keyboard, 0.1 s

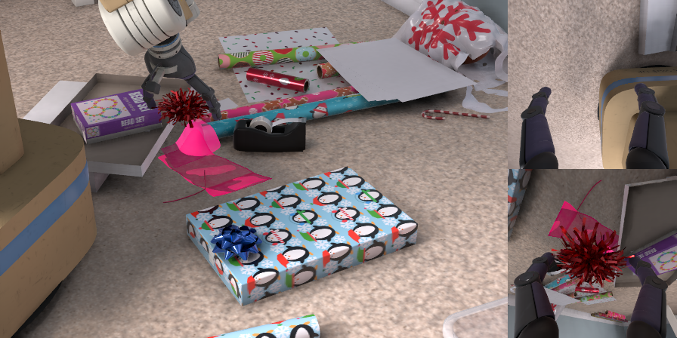R -145 663 1306, 12 95 30, -93 0 36, 117, tips 0 -68 146, 0 66 146. L -746 545 1375, 0 100 0, 94 0 -35, 126, tips 0 75 146, 0 -74 147. Camera 828, -1 52 85, 100 2 0

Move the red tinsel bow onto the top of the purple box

R> a17 w17 q2 x15
